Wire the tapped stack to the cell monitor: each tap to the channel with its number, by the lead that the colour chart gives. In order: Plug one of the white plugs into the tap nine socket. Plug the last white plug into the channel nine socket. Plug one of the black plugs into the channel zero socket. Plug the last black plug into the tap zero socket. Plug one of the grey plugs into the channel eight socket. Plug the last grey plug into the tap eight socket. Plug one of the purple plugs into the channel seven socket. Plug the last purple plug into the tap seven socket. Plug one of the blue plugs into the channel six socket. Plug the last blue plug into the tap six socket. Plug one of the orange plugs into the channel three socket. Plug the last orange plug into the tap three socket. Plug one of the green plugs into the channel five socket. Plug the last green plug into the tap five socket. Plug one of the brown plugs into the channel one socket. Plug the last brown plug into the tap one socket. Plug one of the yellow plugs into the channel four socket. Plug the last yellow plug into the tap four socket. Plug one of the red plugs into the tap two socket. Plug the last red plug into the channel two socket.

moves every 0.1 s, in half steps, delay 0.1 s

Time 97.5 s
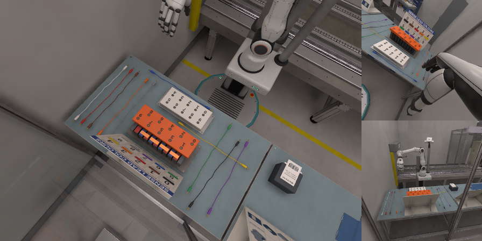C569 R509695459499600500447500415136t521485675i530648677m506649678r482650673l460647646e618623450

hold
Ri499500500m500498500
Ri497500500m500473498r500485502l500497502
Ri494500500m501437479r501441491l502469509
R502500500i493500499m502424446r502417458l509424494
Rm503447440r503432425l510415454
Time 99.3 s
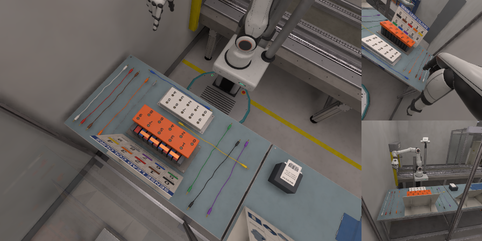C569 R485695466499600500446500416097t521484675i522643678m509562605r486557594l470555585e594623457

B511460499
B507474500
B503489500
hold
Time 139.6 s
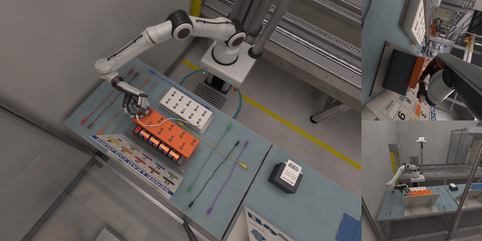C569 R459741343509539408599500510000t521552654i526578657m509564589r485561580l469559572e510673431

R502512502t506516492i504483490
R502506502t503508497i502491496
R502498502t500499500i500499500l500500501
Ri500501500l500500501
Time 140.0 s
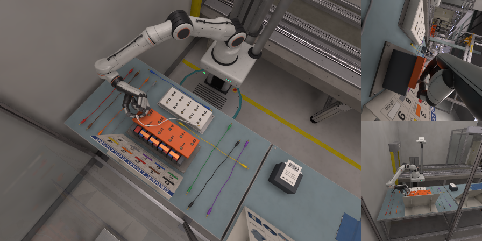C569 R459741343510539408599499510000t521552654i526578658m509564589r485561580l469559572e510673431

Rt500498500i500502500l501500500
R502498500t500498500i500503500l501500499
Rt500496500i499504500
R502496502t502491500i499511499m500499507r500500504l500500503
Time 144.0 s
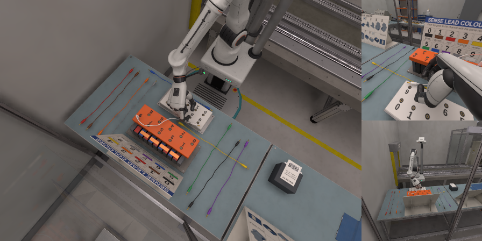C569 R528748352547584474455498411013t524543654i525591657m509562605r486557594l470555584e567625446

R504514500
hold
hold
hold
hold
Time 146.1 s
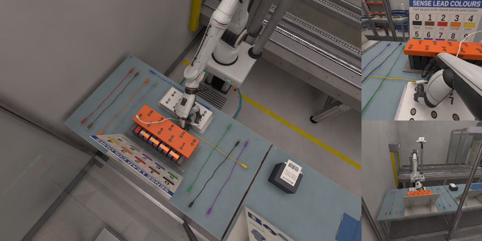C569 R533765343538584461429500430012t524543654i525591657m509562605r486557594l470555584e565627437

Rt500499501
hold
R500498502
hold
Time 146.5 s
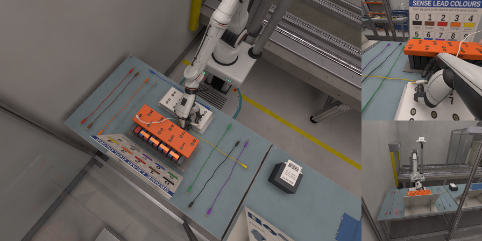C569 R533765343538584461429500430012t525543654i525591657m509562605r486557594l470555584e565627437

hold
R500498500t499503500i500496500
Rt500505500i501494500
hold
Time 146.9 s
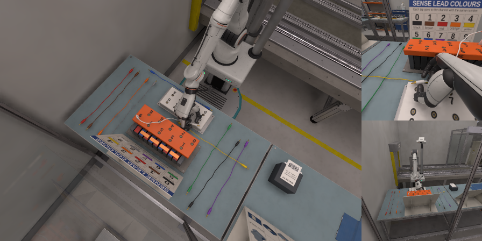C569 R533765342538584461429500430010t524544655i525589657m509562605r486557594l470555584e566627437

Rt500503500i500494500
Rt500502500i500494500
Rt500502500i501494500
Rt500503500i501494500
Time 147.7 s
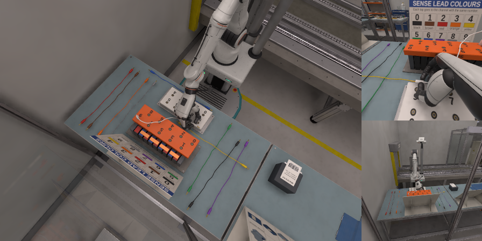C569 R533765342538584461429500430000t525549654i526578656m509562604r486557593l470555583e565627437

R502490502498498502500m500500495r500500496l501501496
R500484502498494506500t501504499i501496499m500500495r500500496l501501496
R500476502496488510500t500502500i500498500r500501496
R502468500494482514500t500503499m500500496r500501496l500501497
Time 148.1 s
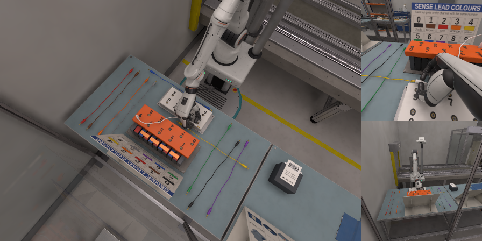C569 R533762343537585461431497427000t524550654i527577656m509561597r486557587l470557578e567627438

R502460500494472522500i500497499m500501497
R504452500492462530500t500504499r499502498
R504450500490458532500i501496498m500501499
R504448500488458532500t501505498m500501499r499502498l500501499
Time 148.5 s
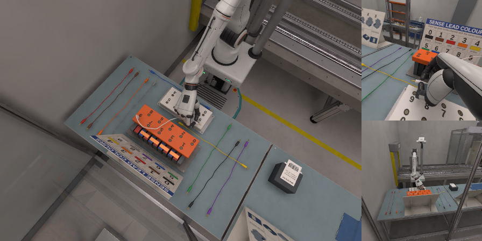C569 R534752342527589465456479413000t524550655i526577657m509562594r486559584l470558576e571624445

R504444502488458534500t501506498i501495498m500501497r500502498l500501498
R506442504486460534500i501494497m500501497r500501497l500501498
R508438504484462536500t501507497r500501497l500501498
R508440504482462536500m500500498
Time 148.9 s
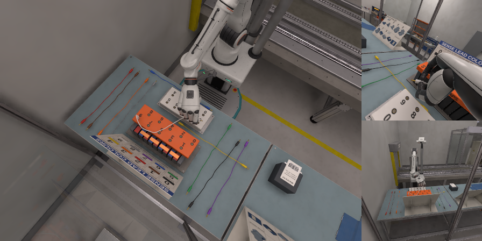C569 R534740343513591462491463408000t525551655i526577657m509564591r486560581l469559573e576623451

R508442504482464536500
R508446504483466538500
R508448506481468538500
R508450506481468538500
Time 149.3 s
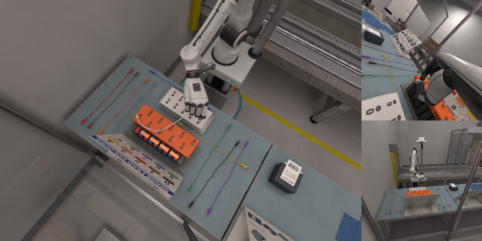C569 R535729343498588453523455414000t525551655i526577657m509564589r486561580l469560572e581622456

R508454506481468540500
R508458506481468540500
R508464506481468540500
R506470506483470540500
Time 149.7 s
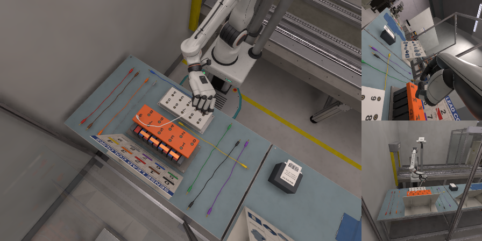C569 R536718344485578439556456430000t525551655i526577657m509564589r486561580l469560572e586622460

R506474506483468542500
R508480506483468540500
R508488506483468540500
R506498506483466538500
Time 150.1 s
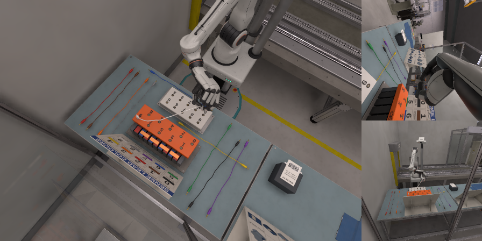C569 R537713344478563426582472451000t525551655i526577657m509564589r486561580l469560572e588622462

R504510506486462536500
R504522506488460534500
R502542506490456530500
R502566506494456522500
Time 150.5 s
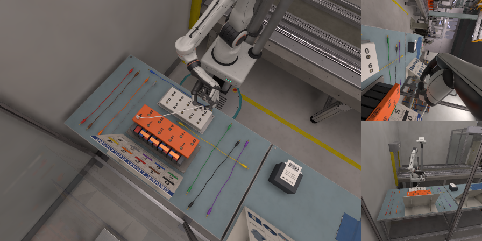C569 R539716345488548413599496484000t525551655i526577657m509564589r486561580l469560572e580622456

R500592504498460510500
R500608502502466500500
R500602502504478492500
R500582502508490490500
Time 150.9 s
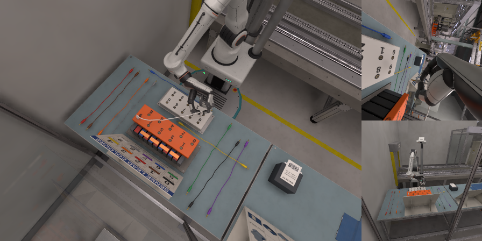C569 R540735345507547412600499508000t525551655i526577657m509564589r486561580l469560572e563626443

R500554502508498492500
R500532502506500494500
R500512502
Rt500505498i501495498
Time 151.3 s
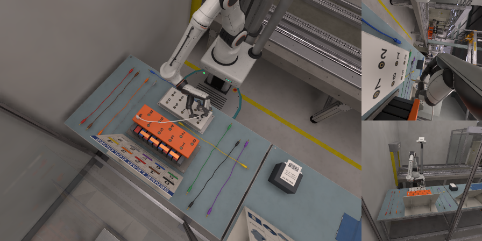C569 R540747346513550414599493511000t525551655i526577657m509564589r486561580l469560572e551632434

R502498502t499503498i500497498m500500501r500500501l501499501
Rm500500503r500499502l501499502
Rm500499504r500499503l501499503
Rt500503499m500499504
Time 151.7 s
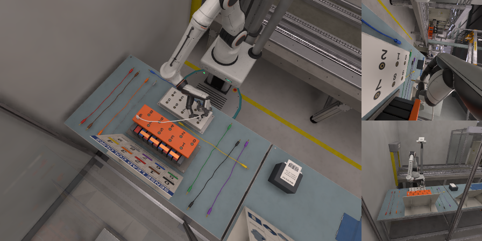C569 R540747346513550414599493511000t524551655i526577657m509563591r486560581l469559574e551633434

Rt501504498i501496498r500500502l501499502
R500502500t501507498i502493497
R500508500t501509497i502491496m500501498r500501498l500500499
R498516500m500501497r499501497l500501497
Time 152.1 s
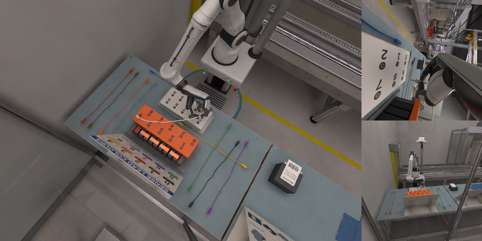C569 R540748345513550414599493511000t525551655i527577657m509563594r486560584l469558576e551633434

R498524500498500500500t500509496i501491495m500501497r499501497
R500526500m500501498r500501498l500501498
R500522500m500500498r500501498
R500516502
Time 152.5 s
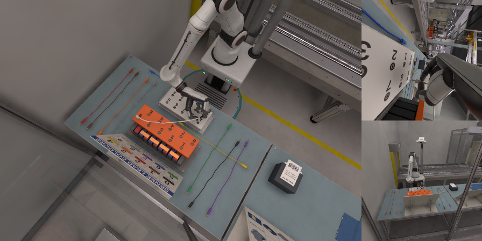C569 R540752345513549414599493511000t524551655i526577657m509564590r486561580l469559573e548635432

R502512502
R502512502
R502510502
R500508502
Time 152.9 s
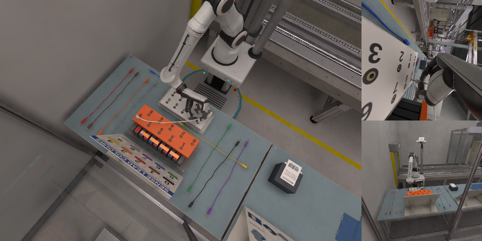C569 R540756345513549414599493511000t524551655i526577657m510563589r486561580l469559572e546637430

R500506502
hold
Rt501510495i502490494
Rt501512494i502488493
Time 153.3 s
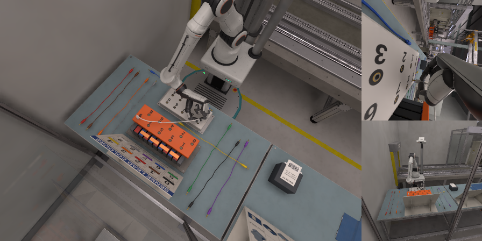C569 R540757345513549414599493511000t524551655i526577657m510563589r486561580l469559572e545637429

Rt502514493i503487492
R500502502t502513494
R500508502t502514493i503486492m500501500
R500512502t502516492i502484490
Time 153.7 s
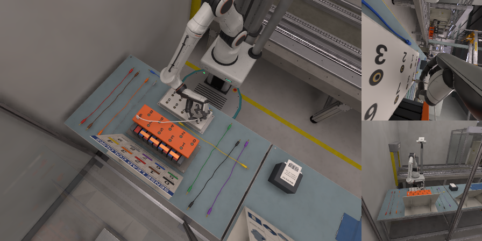C569 R540757345513549414599493511000t524551655i529577658m509564589r486561580l469559572e545638429

R500516502t503518491i501483489
R500516502i503482489
R500516502
R500518502
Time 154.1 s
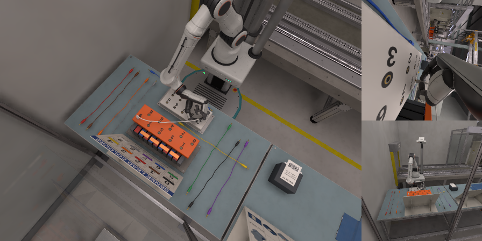C569 R540760345513549414599493511000t522552654i527578658m510564589r486561580l469559572e543639428

R500520502
R500520502
hold
hold
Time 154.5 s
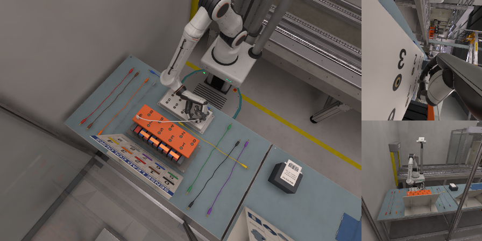C569 R540762345513549414599493511000t520552654i528578658m510564589r486561580l469559572e542640427

hold
R500504502t503509496i500490494
R500498502t500501500i500499500
Rt500499500i500501500
Rt500498500i501502500
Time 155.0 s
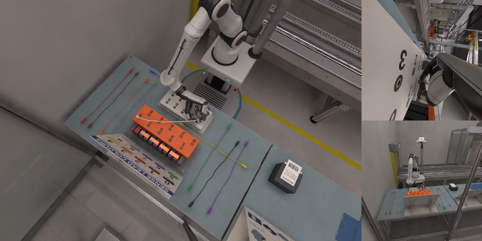C569 R540762346513550414599493511000t520552654i527579658m510564589r486561580l469559572e542640427

R500498500t500497500i500502500
Rt500497500i500503500
R500498502t502492500i499511499m500498506r500497504l501498503
Rt503491500i498512498m500497510r500496505l501496505
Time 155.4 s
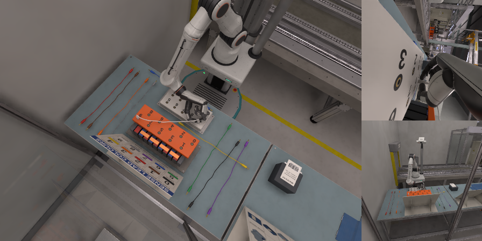C569 R540762345513549414599493511003t519548654i527582658m510564589r486561580l469559573e542640427

Rt504495500i498507499m499498511r500498509l501498507
Rm499500508r500499505l501499505
Rm500500506r500500503
Rm500500503r500500503l501500502
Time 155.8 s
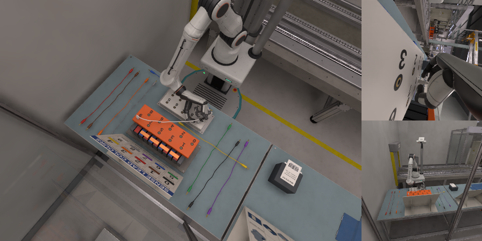C569 R539762346513549414599493511014t524542654i525591657m509562602r486557588l469556580e542640427

R500498502m500500502r500500503l500500502
R500494508500502500500r500500503l500500503
R500490516500504500500r500500503
R500484526500506500500l501500502
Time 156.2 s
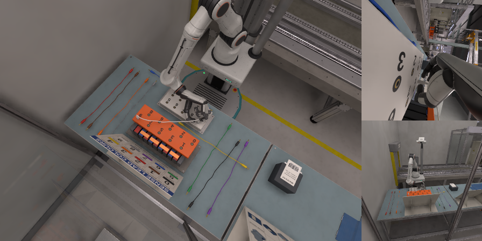C569 R539761346512549414599493510013t524542654i525591657m509561605r486557592l469556583e542640428

R502478532502508498500
R510462530512508494500
R520450522522508488500
R530452500530504484500
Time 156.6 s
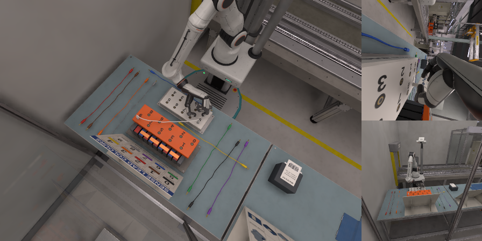C569 R541754353508556418599488502013t524542654i525591657m509561605r486557594l470556584e551632436

R536464476534498482500
R541474461538496481500
R541480457538496481500
R541482455538498483500
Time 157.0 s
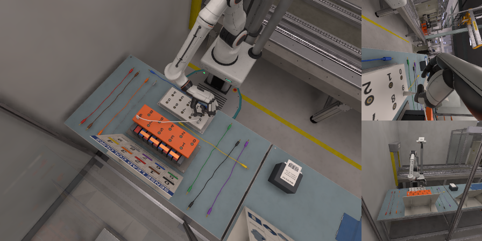C569 R549749348517573434597476498013t524542654i525591657m509561605r486557594l470556584e556630435

R541486453540500485500
R543488451540502487500
R543492451540502489500
R545494449542504489500
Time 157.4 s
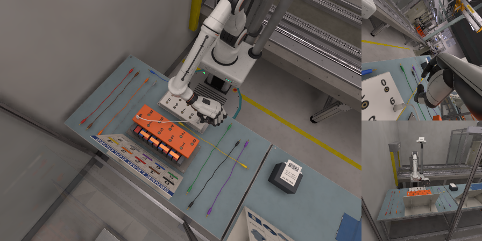C569 R558747339525588459594468489013t524542654i525591657m509561605r486557594l470556584e558632427

R545496447542508491500
R545498447542510493500
R545500449542512495500
R545502449540514497500
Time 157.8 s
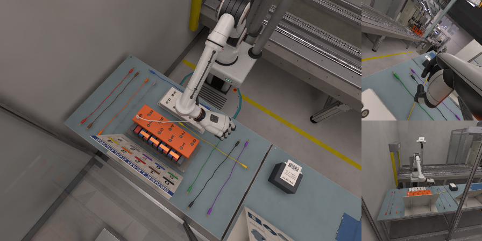C569 R568747328530595489591468473013t524542654i525591657m509561605r486557594l470556584e559638416

R545504449540518499500
R545510449540520501500
R545514449540520501500
R545520451540522503500
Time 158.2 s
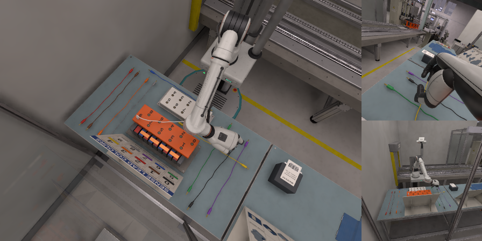C569 R578749318531594517586480453013t524542654i525591657m509561605r486557594l470556584e561646404

R543528453540522503500
R536538464534520502500
R528546476526516502500
R518540492514510500500
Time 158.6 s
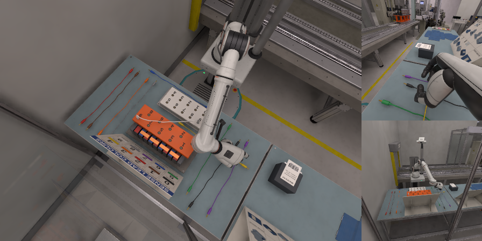C569 R588757309534585540578499437013t524542654i525591657m509561605r486557594l470556584e564660390

R508528502506504498500
R502512504
hold
hold
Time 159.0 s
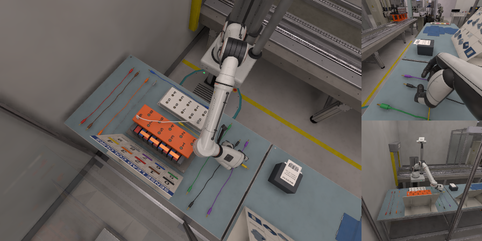C569 R589761309536583543577500436013t524542654i525591657m509561605r486557594l470556584e564662388

hold
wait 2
R498498504
R496498504
hold
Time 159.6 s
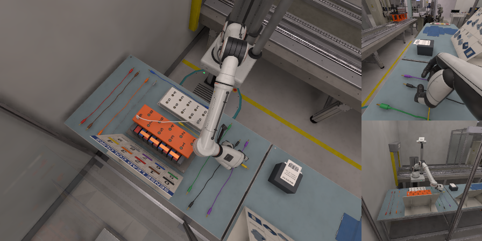C569 R589761309536583542577500436013t524542654i525591657m509561605r486557594l470556584e564662388

hold
hold
R504500508
R510504514
R518510524
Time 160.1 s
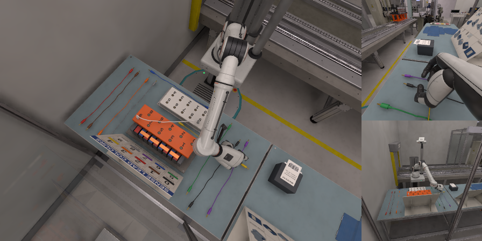C569 R589761310536583542577500436013t524542654i525591657m509561605r486557594l470556584e564662388

R524518532
R527528538500502500500
R526536536
R518540526
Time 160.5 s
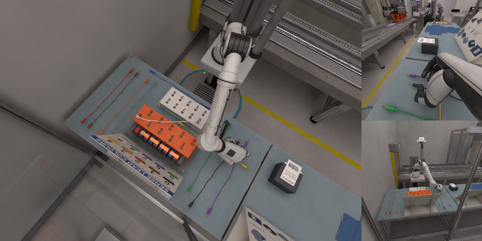C569 R595767316536583542576500435013t524542654i525591657m509561605r486557594l470556584e566658390

R510538514
R504530506
R500520504
R498512502
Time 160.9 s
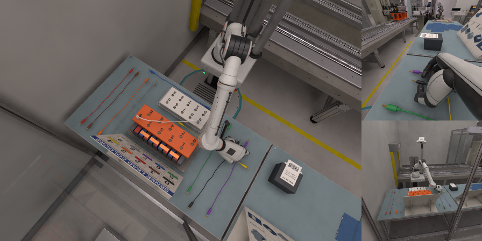C569 R597775319536583542576500435013t524542654i525591657m509561605r486557594l470556584e566660389

R498508502
R500504502
hold
Ri499500500l500500501
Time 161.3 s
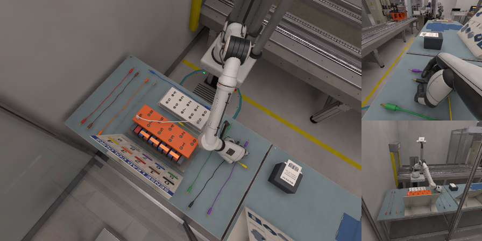C569 R597776319536584542576500435013t524542654i525591657m509561605r486557594l470555584e566661388

hold
Rt501501501
Rt501503500i500497500
R500502502500500500500t500505500i500495500
